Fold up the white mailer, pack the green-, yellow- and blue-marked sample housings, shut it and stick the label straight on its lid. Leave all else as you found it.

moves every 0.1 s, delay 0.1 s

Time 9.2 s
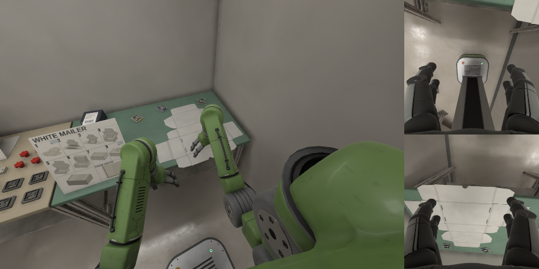C549 R507651359496598521410505456126t518426647i518574647m482574647r482426647e532627282 L457651306499600500590501544126t518574647i518426647m482426647r482574647e453616234 E474549

L500506499503499505500
L500508499504499506500
Re500501501 L501508500505499508500e502509493
L501509501507499509500e502509490
L502509502509499509500e501511488
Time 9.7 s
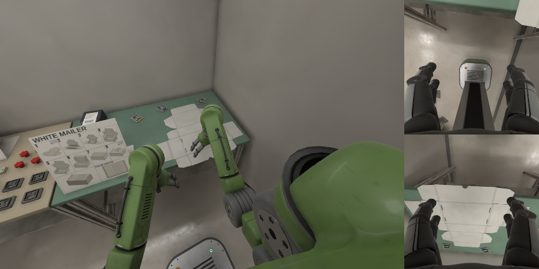C549 R507651359496598521410505456126t518426647i518574647m482574647r482426647e532627282 L457655307487599507589508546126t518574647i518426647m482426647r482574647e454621230 E474549

L503508502511499509500
L505506504513499509500
L507505504515500508500
Re500499500 L510502505518501507500e496516480
L513499505521501505500
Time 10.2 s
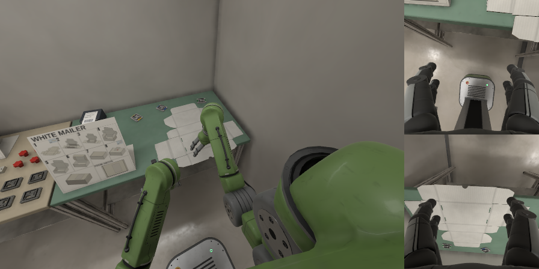C549 R507650359495598521410505456126t518426647i518574647m482574647r482426647e532626283 L458657310472592528586511549126t518574647i518426647m482426647r482574647e453628222 E474549

L517495505524501502500
L521490504526503499500
L525484503527505496500
L526479502528506495500
L521475503528507496500
